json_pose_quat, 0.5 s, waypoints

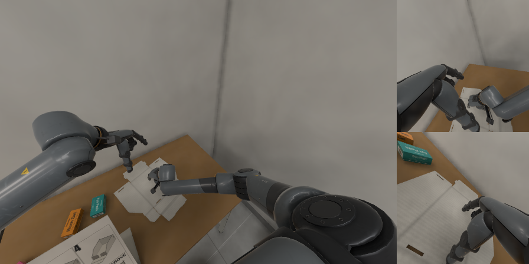R 594 19 37, 2 1 -100, 88 47 3, 71, tips 17 -13 122, 29 105 124, 6 44 75, -13 40 67. L 501 39 399, -9 -18 -98, -91 42 0, 71, tips 17 13 122, 29 -105 124, 6 -44 75, -13 -40 67. Base. Camera 128 -35 759, 70 -31 -64, -41 -91 0
{"right": {"position": [0.594, 0.019, 0.037], "rotation": [0.007, 0.515, 0.857, 0.010], "gripper": 0.071, "thumb": [0.017, -0.013, 0.122], "index": [0.029, 0.105, 0.124], "middle": [0.006, 0.044, 0.075], "ring": [-0.013, 0.040, 0.067]}, "left": {"position": [0.501, 0.039, 0.399], "rotation": [0.087, 0.534, -0.839, 0.055], "gripper": 0.071, "thumb": [0.017, 0.013, 0.122], "index": [0.029, -0.105, 0.124], "middle": [0.006, -0.044, 0.075], "ring": [-0.013, -0.040, 0.067]}, "base": [0.000, 0.000, 0.000]}

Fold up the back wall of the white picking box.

{"right": {"position": [0.591, 0.007, 0.013], "rotation": [0.008, 0.516, 0.857, 0.015], "index": [0.029, 0.105, 0.123], "middle": [0.006, 0.043, 0.075], "ring": [-0.013, 0.040, 0.066]}, "left": {"position": [0.502, 0.039, 0.399], "index": [0.029, -0.105, 0.123], "middle": [0.006, -0.043, 0.075]}}
